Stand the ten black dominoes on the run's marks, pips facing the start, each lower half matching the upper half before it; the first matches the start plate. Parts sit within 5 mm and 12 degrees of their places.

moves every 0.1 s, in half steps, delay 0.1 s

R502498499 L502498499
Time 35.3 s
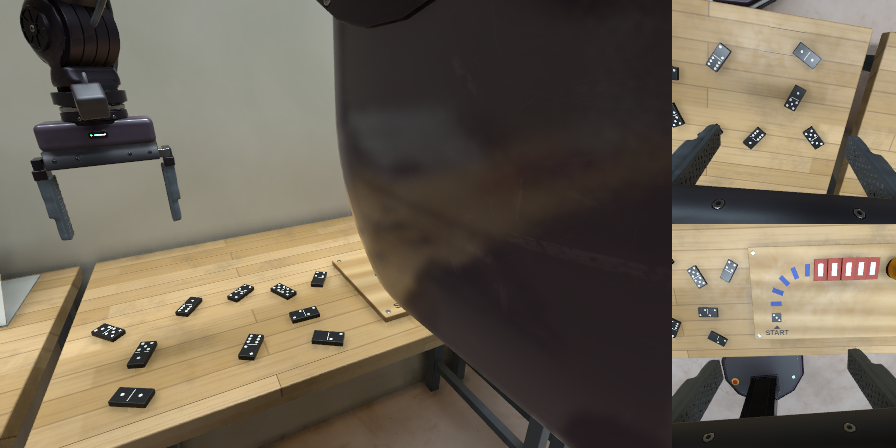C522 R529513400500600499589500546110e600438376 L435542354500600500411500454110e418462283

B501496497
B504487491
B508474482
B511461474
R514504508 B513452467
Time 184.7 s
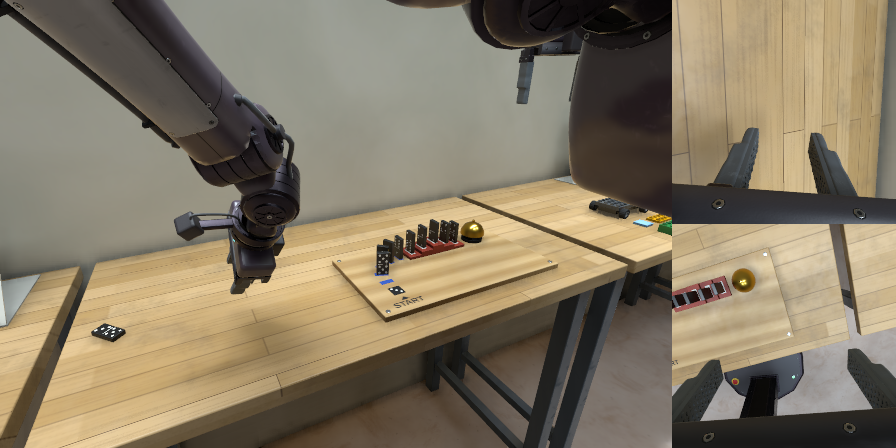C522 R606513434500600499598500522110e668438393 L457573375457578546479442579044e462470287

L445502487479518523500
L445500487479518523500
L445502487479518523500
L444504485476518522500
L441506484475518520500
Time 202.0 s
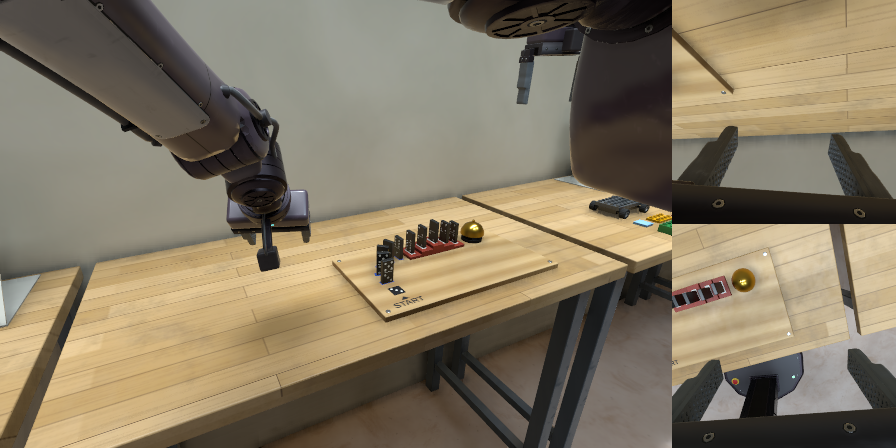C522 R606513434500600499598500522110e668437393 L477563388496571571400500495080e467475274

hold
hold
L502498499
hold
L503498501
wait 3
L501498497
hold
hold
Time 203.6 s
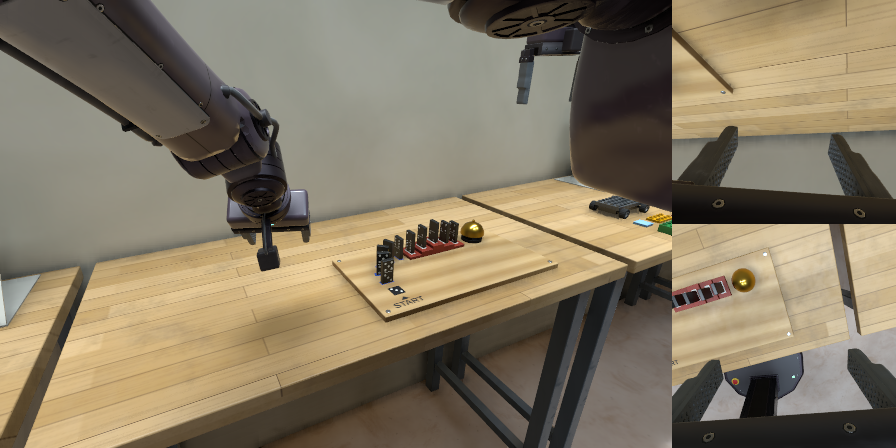C522 R606513434500600499598500522110e668437393 L477563389496571571400500495080e467475274

hold
hold
hold
hold
hold
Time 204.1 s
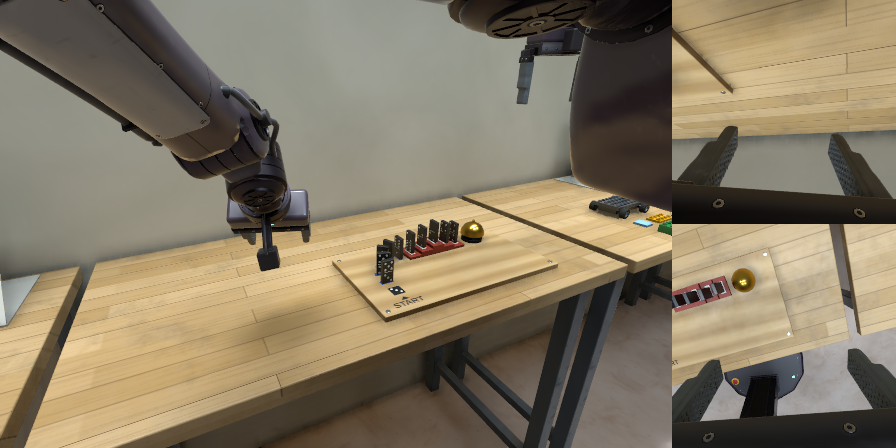C522 R606513434500600499598500522110e668437393 L477563389496571571400500495080e467475274

done
